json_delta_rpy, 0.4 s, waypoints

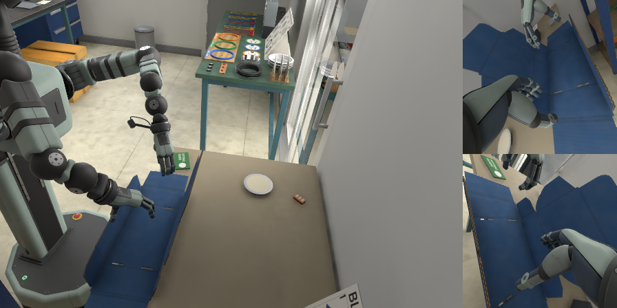R 546 -205 948, -2 -1 -100, 78 62 -2, 81, tips 13 -11 103, 18 89 104, 3 90 105, -11 90 102. L 540 9 944, -1 -2 -100, -63 78 -1, 50, tips 13 -8 104, 18 -71 105, 4 -70 105, -10 -71 102. Base. Camera 890 -689 1628, -14 77 -62, 97 24 9

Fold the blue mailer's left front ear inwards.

{"right": {"position": {"x": 7.5, "y": 4.2, "z": 3.8}, "rotation": {"roll": 0.8, "pitch": -0.7, "yaw": -0.9}, "thumb": {"thumb_x": -0.3, "thumb_y": 0.5, "thumb_z": -0.5}, "index": {"index_x": -0.1, "index_y": 0.1, "index_z": 0.5}, "middle": {"middle_x": -0.1, "middle_y": 0.0, "middle_z": -0.2}, "ring": {"ring_x": 0.0, "ring_y": 0.2, "ring_z": -0.1}}, "left": {"position": {"x": 11.7, "y": 4.1, "z": 4.9}, "rotation": {"roll": 0.6, "pitch": -0.8, "yaw": -1.0}, "thumb": {"thumb_x": 0.0, "thumb_y": 0.2, "thumb_z": 0.0}, "middle": {"middle_x": 0.0, "middle_y": -0.2, "middle_z": 0.0}, "ring": {"ring_x": 0.0, "ring_y": -0.2, "ring_z": 0.0}}, "base": {"forward": -24.6, "left": -22.8, "turn_left": 0.9}}
